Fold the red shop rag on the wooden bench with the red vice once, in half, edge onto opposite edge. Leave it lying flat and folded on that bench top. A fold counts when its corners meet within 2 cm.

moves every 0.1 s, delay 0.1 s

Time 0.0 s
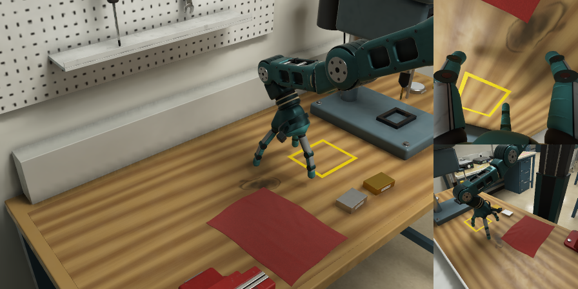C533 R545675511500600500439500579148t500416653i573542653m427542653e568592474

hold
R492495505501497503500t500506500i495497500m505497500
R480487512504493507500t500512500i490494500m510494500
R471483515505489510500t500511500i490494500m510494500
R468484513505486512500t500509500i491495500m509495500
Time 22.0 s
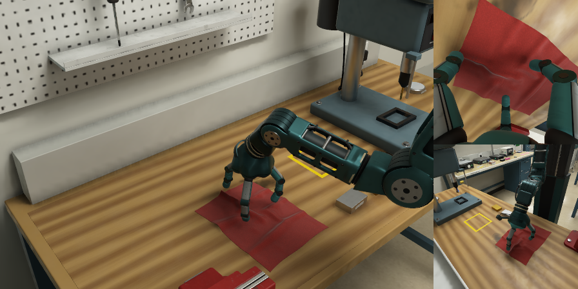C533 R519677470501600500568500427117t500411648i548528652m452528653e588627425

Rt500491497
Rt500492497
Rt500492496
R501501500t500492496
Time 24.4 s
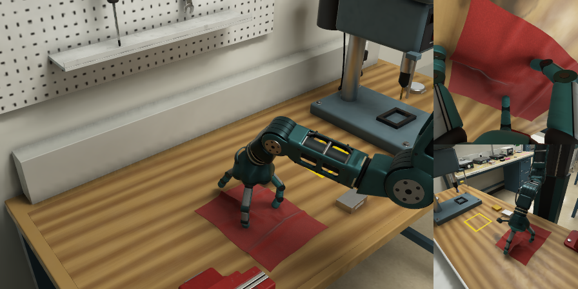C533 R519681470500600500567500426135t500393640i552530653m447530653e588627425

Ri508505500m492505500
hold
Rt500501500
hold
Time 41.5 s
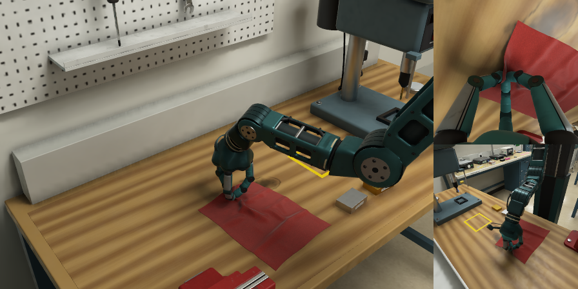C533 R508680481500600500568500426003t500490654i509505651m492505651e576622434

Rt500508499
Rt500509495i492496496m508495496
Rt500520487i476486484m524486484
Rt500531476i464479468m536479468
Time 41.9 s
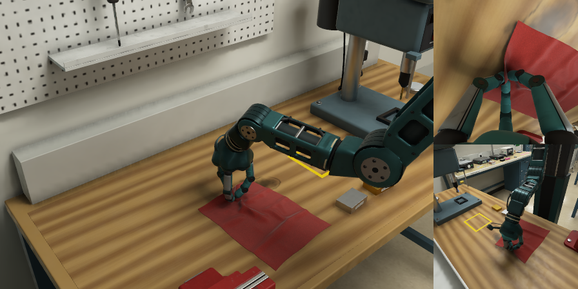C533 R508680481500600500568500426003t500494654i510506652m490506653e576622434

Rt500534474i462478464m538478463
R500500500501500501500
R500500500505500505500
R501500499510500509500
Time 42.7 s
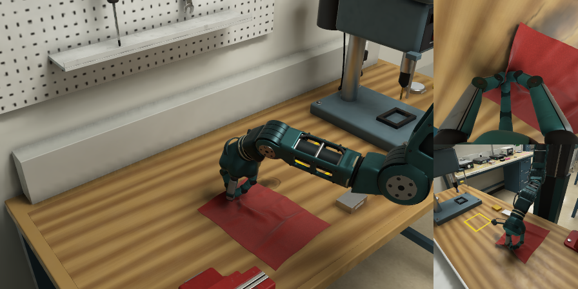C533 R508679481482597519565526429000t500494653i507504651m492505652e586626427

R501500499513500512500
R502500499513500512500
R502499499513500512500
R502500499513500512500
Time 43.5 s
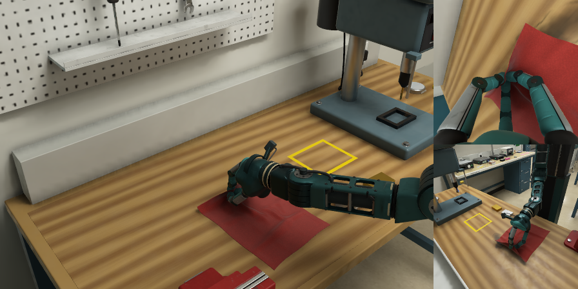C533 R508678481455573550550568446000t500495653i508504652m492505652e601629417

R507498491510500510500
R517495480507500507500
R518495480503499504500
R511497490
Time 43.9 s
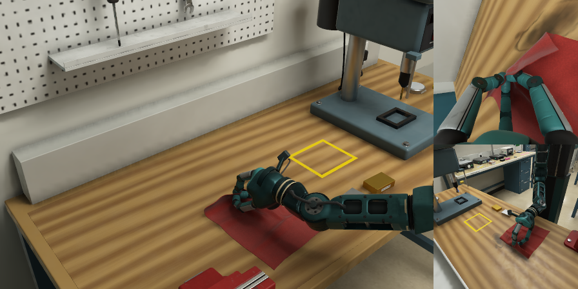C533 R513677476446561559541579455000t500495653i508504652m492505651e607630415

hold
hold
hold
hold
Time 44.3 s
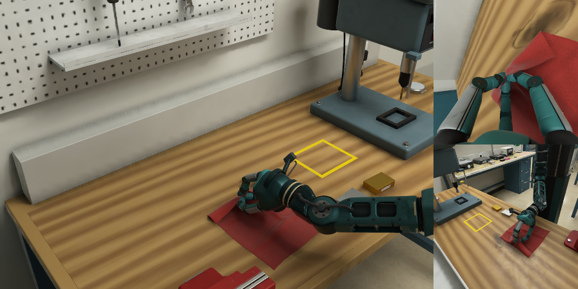C533 R514676474446560558541580456000t500495653i508504652m492505651e610630413

hold
hold
R510497488501501500500
R520494477502501501500
R526493471502500502500
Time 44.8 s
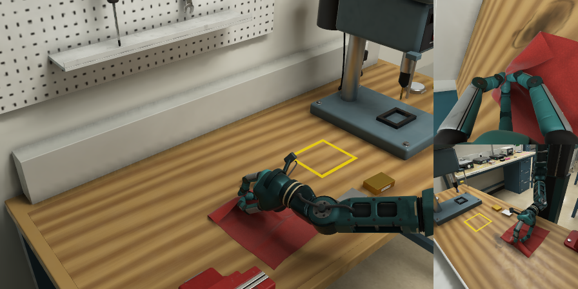C533 R516676473446560559540580456000t500495653i508504652m492505651e612630413

R527492472503500502500
R526492472503500502500
R523493475503500502500
R514496485
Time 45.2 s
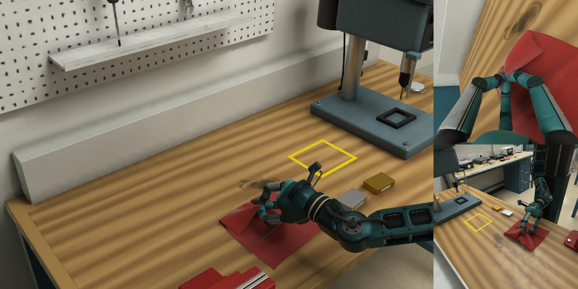C533 R527672461445556562538583459000t500495653i508504652m492505651e625628413

R505499495500500501500
hold
hold
hold
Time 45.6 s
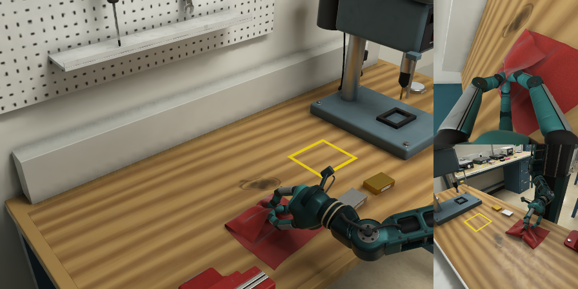C533 R530671457444554562537584460000t500495653i508504652m492505651e629627415

R507506492499499499500
R514512485498499497500
R518514481497500496500
R518512481496500496500
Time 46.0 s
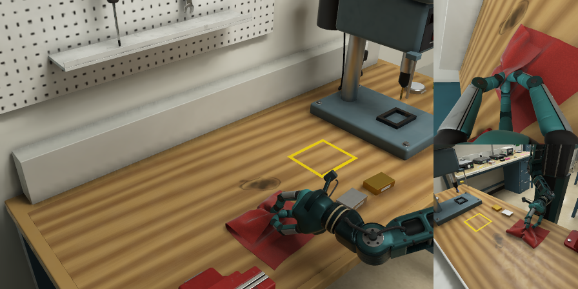C533 R533674454444556561539583459000t500495653i508504652m492505651e631626417

R519509480495500496500
R518506481495500496500
R511503488497500497500
hold
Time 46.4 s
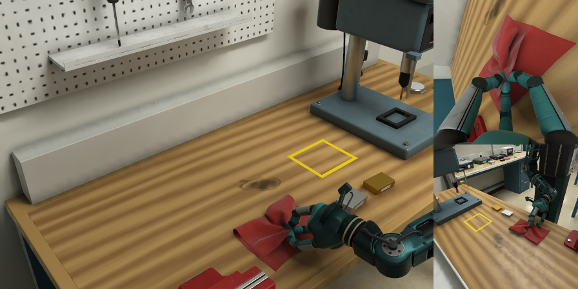C533 R541678445447563557543578454000t500495653i508504652m492505651e634625425

hold
hold
hold
hold
R501492498503500503500
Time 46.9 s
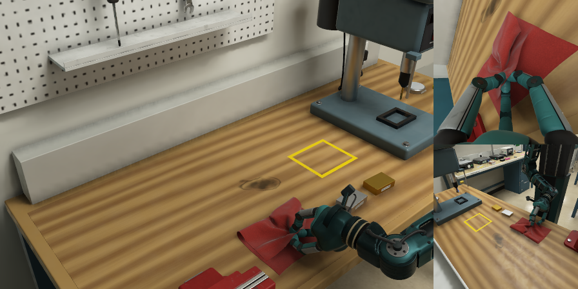C533 R542678444448564557544577453000t500495653i508504652m492505651e634625426

R503484496506500507500
R505480494507500508500
R506481493507500507500
R504488495
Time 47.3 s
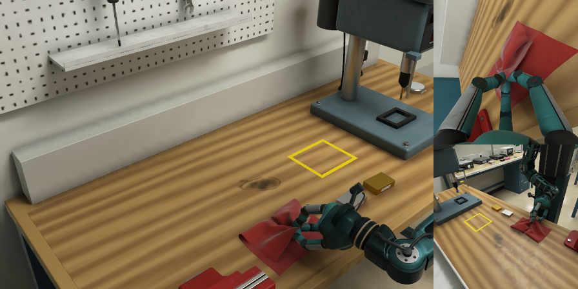C533 R543672442443555561537584459000t500495653i508504652m492505651e633624430

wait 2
R500500500
hold
R500500500501501501500
R501499499501506500500
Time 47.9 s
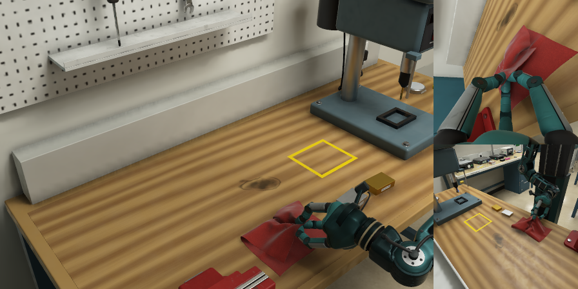C533 R544669441442552563535585461000t500495653i508504652m492505651e632624432

R501498498500511499500
R500497496499514499500
R501498496499515499500
R502498496500516499500
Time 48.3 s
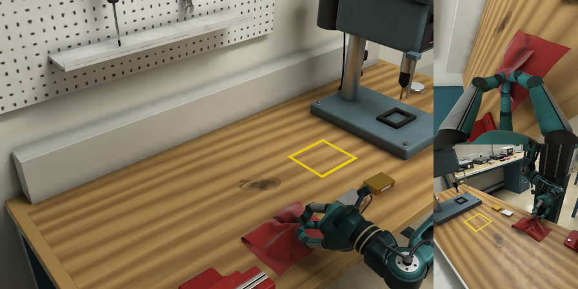C533 R545669441451552570530585457000t500495653i508504652m492505651e626626429

R502499496499516500500
R502499496499517500500m536479465
R502499496499516499500
R501499497499510499500
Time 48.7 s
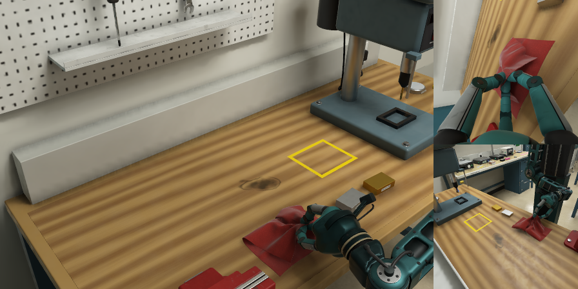C533 R546668440469553579519585450000t500495653i508504652m492505651e617629422

hold
R500500500500501500500
hold
Ri464479463
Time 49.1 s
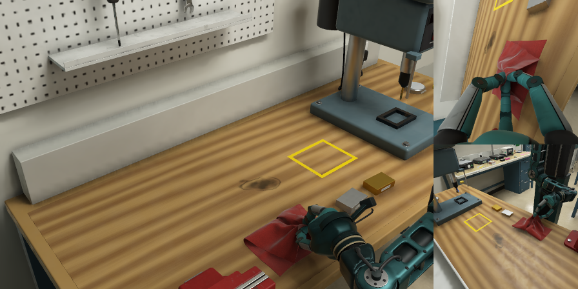C533 R547668439477554581515584448000t500495653i508505652m492504651e613629419

R500500500
hold
hold
R502505500499495500500
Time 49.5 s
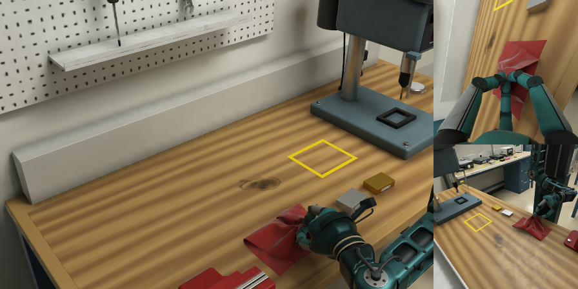C533 R547668439477554581515584448000t500495653i508505652m492504651e613629419

R503511500497490499500
R504513499496487499500
R504513498496487499500
R503513498496488498500
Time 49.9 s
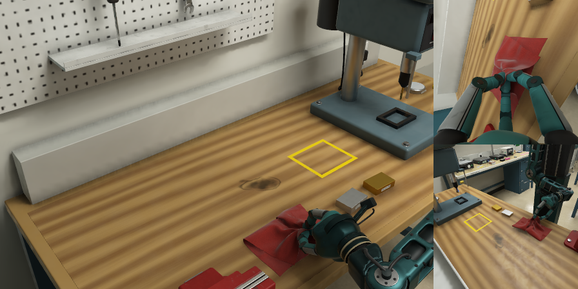C533 R547672438468557576522582448000t500495653i508505652m492504651e618629423

R502512499496489497500
R502512500495489497500
R502511500496490498500
R501507500498494499500
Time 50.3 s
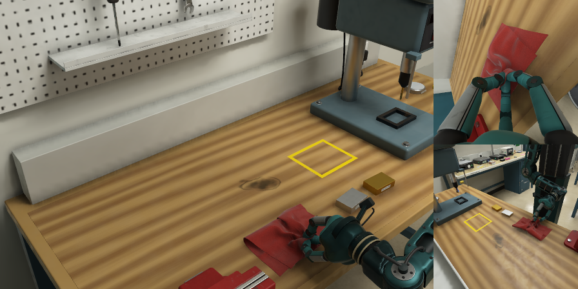C533 R548677438458562566534578448000t500495653i508505652m492504651e624627429

hold
hold
hold
hold
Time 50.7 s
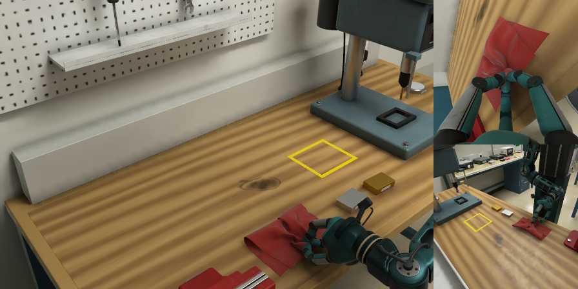C533 R548679437455564562537577448000t500495653i508505652m492504651e626626431

hold
hold
hold
hold
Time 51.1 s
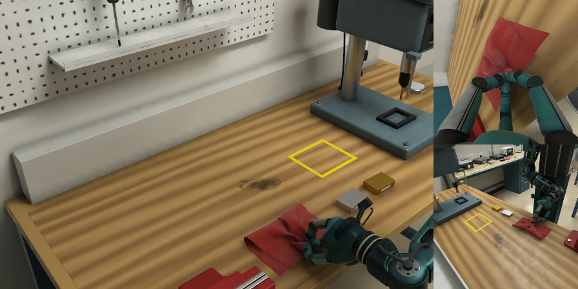C533 R548679437455564562537577448000t500495653i508505652m492504651e626626431

hold
hold
hold
hold
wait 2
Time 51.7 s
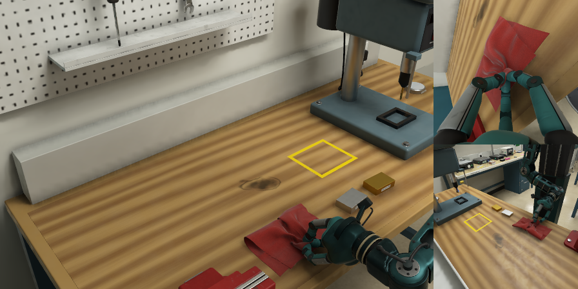C533 R548679437455564562537577448000t500495653i508505652m492504651e625626431

hold
hold
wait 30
R499499501499499500500t500532475i465480465m535480467
R498498503499497500500t500517486i478487480m521488482
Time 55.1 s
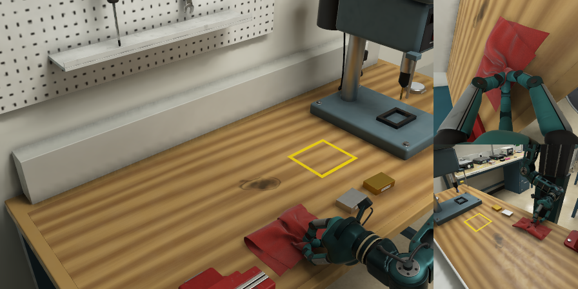C533 R548679437455564562537577448000t500494653i508505652m492504651e626626431

R497497504500496500500t500491497i502501496m497502497
R497497503500496500500t500478499i517510500m483510501
R498498503500496500500t500474501i520511502m480512503
R498498503500496500500
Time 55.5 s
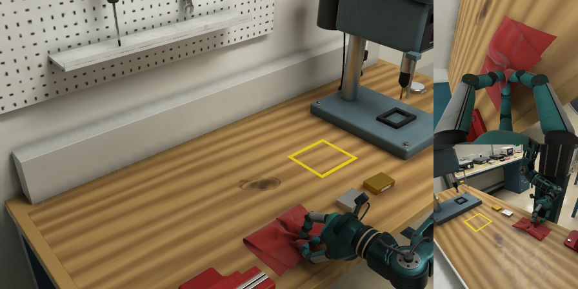C533 R547678439452565559540576449019t500481651i515508650m485509650e628625431

Rt500493500i508504501m492504501
Rm498501500
Rt500502500
hold
R499500500t500496500i503502500m497502500
R499499501t500490500i508505500m492505500
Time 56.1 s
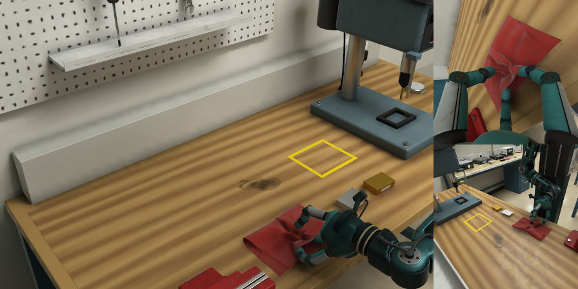C533 R547678439450565558542576451045t500470652i527515652m473515652e631625432

R498498502t500485500i513507500m487507500
R498498502t500483500i515509500m485509500
R498497502t500484500i515509500m485508500
R498497502
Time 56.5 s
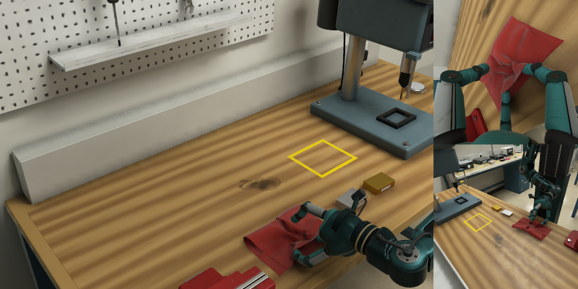C533 R546677440450565558542576451071t500455652i538522652m462522653e631625431

R498498502
R498498502
R498497502501500500500
hold
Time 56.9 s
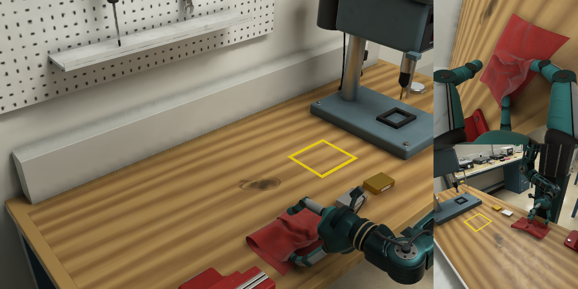C533 R545676441450565558542576451093t500445652i548527652m453527653e632624430

hold
hold
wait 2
R504500496
R509500492499499500500
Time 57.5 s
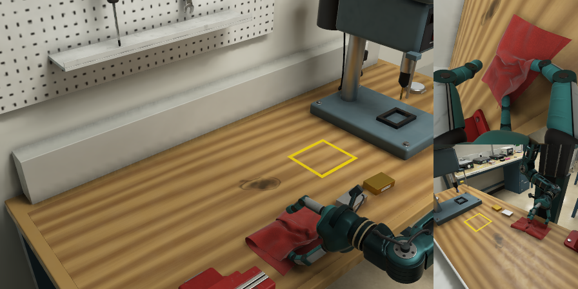C533 R545675441450564559542577451094t500445652i548528652m452527652e632625430

R511500489499499499500
R511500489498500498500
R510498489496500496500
R509496491494500494500
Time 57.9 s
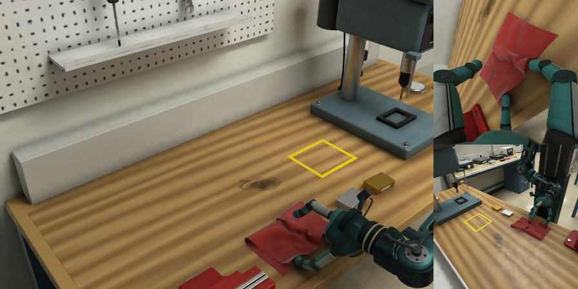C533 R549675437451565557543576450094t500445652i548528652m452527652e630624435

R505492494492501494500
R502488498492501493500
R500486501492500493500
R500485501492500493500
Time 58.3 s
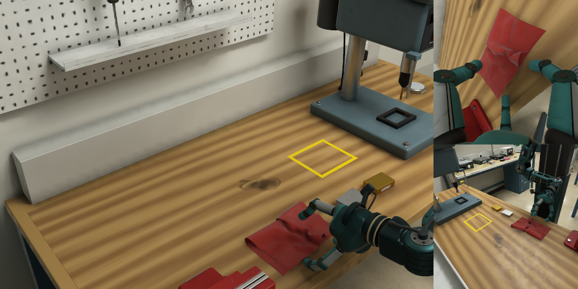C533 R551673434457575550549566443094t500445652i548528652m452527652e632623437

R498484503490500491500
R495483505488500490500
R494482506488500490500
R494482506489500491500
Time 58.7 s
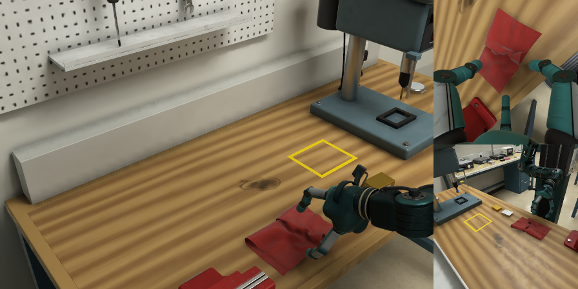C533 R551666435468587538556550434094t500445652i548528652m452527652e639622430

R495488504493499494500
R498495502
R500500501500500500500
R501500501
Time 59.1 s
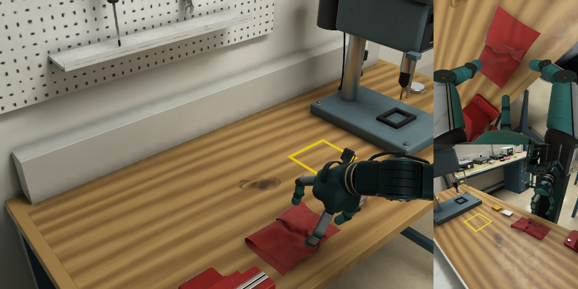C533 R549662436476593528561537430094t500445652i548528652m452527652e638624421

hold
R500498500499500499500t500498500i502501500m498501500
R497486505496499496500t500492500i507504500m493504500
R494473511492497493500t500487500i512507500m488507500
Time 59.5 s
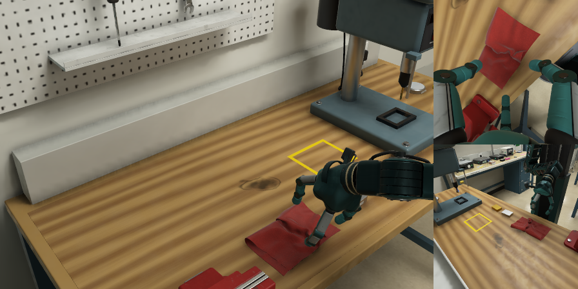C533 R550661436476593528561536429094t500444652i548528652m452528653e638624421

R493468516491497492500t500483500i515509500m485509500
R493470517493499493500t500481500i516509500m484509500
R495482512t500486501i514508500m485508500
R499494505
